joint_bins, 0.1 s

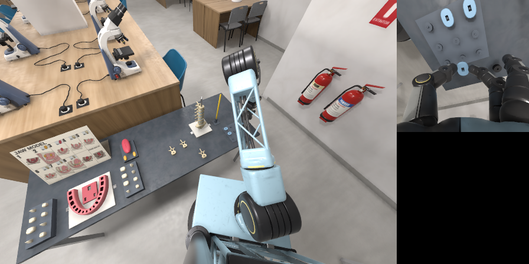R joints -21 60 -33 99 51 38 -58, 736 -43 89, -1 0 -100, 96 27 -1, 23, tips 0 -24 175, 30 95 176, 0 22 177, -30 99 175. Torso joints 579. Camera 9 215 997, 54 9 -84, 16 -99 0

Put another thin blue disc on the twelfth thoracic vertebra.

125 125 126 130 126 130 133 15 128 128 128 128 128 128 128 128 128 128 127 128 128
